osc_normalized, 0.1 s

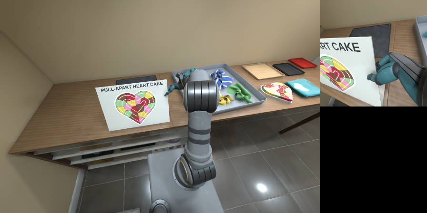R 489 27 185, -31 79 -54, 87 0 -50, 0, tips 12 33 104, 17 43 105, 3 43 105. Base. Head -10 52. Camera 14 146 681, 61 -11 -79, -17 -98 0

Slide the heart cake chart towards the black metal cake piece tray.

[-0.003, -0.063, 0.003, 0.000, 0.000, 0.000, 1.00, 0.000, 0.000, 0.000, 0.000, 0.000, 0.000, 0.000, 0.000, 0.000, 0.000, 0.000, 0.000, 0.000, 0.000]
